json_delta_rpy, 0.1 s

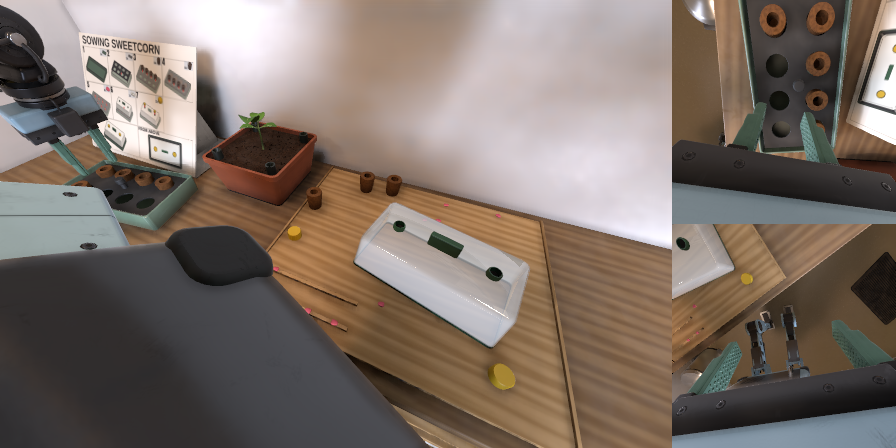R 339 -137 271, 0 0 -100, 0 -100 0, 110. L 144 693 128, -3 11 -99, 97 25 0, 43. Base. Head 46 48. Camera 196 57 403, 47 48 -74, 72 -70 0

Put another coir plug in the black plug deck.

{"left": {"position": {"x": 11.6, "y": -17.8, "z": 1.3}, "rotation": {"roll": 0.0, "pitch": -0.1, "yaw": -2.8}, "grip": 0.40}}
